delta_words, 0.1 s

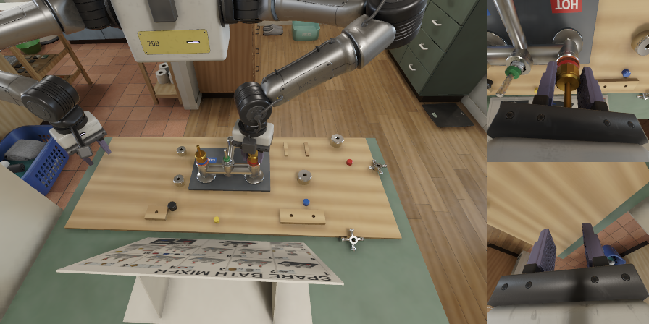R -414 465 416, 0 100 0, -68 0 -73, 40. L 4 509 431, 0 100 0, 97 0 -26, 31. Base. Camera 1485, -4 78 62, 100 5 0

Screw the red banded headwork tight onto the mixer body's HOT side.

R down 1 L down 2 cw 23 close 4 B500500500
